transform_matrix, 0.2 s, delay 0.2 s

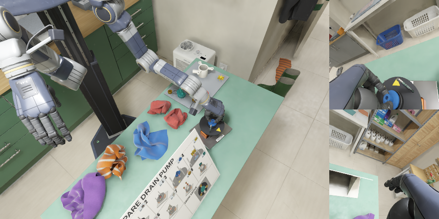R 544 -59 527, 0 0 -100, 100 0 0, 96, tips 15 -12 123, 21 106 124, 4 106 125, -13 107 122, -28 104 102. L 531 463 99, 2 0 -100, -65 -76 -2, 4, tips 15 -31 124, 16 -57 126, 7 -45 64, -10 -41 58, -21 -41 52. Base. Camera 929 82 966, -54 20 -82, 44 90 -7
right matrix: 0.000 1.000 -0.002 0.544 1.000 0.000 -0.002 -0.059 -0.002 -0.002 -1.000 0.527; gripper: 0.096; thumb: 0.015 -0.012 0.123; index: 0.021 0.106 0.124; middle: 0.004 0.106 0.125; ring: -0.013 0.107 0.122; little: -0.028 0.104 0.102
left matrix: 0.756 -0.654 0.019 0.531 -0.654 -0.756 0.004 0.463 0.012 -0.015 -1.000 0.099; gripper: 0.004; thumb: 0.015 -0.031 0.124; index: 0.016 -0.057 0.126; middle: 0.007 -0.045 0.064; ring: -0.010 -0.041 0.058; little: -0.021 -0.041 0.052
base: 0.000 0.000 0.000

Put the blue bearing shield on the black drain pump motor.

right matrix: 0.000 1.000 -0.001 0.544 1.000 0.000 -0.001 -0.059 -0.001 -0.001 -1.000 0.527
left matrix: 0.756 -0.654 0.021 0.531 -0.655 -0.756 0.005 0.463 0.012 -0.017 -1.000 0.084; gripper: 0.000; thumb: 0.015 -0.039 0.122; index: 0.017 -0.050 0.123; ring: -0.010 -0.042 0.058
